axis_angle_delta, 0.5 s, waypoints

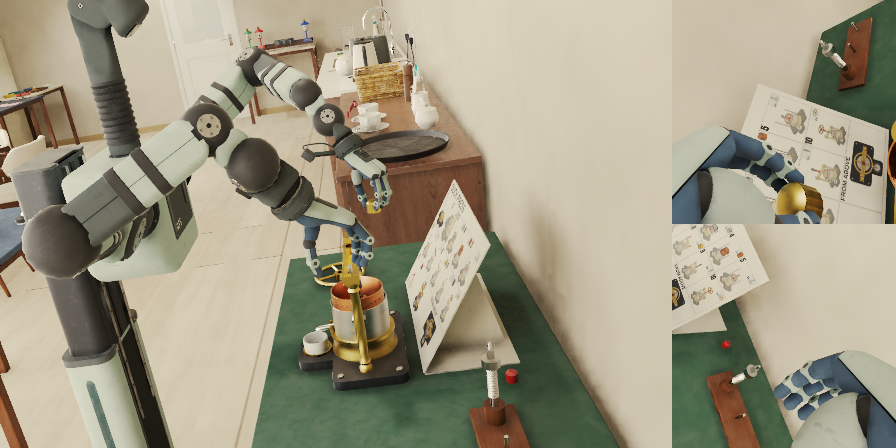R 452 -370 381, 0 0 -100, 91 42 0, 49, tips 12 8 104, 17 70 106, 4 70 105, -11 70 102. L 512 74 312, 0 1 -100, -78 63 1, 20, tips 13 -22 104, 20 -53 105, 5 -56 105, -9 -36 47. Base. Camera 517 -1233 759, -6 94 -34, 99 1 -15

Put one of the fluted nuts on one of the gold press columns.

right position: 0.0 -0.1 0.0; gripper: 4.9; thumb: 0.0 0.0 0.0; index: 0.0 0.1 0.0; middle: 0.0 0.0 0.0; ring: 0.0 0.1 0.0
left position: -3.1 -11.1 1.7; rotation: -0.46 -0.11 -0.88 0.2; gripper: 0.5; thumb: 0.1 -2.1 -0.6; index: -0.2 1.0 -0.3; middle: 0.0 1.1 -0.4; ring: 0.0 0.1 0.0
base: 0.0 0.0 0.0
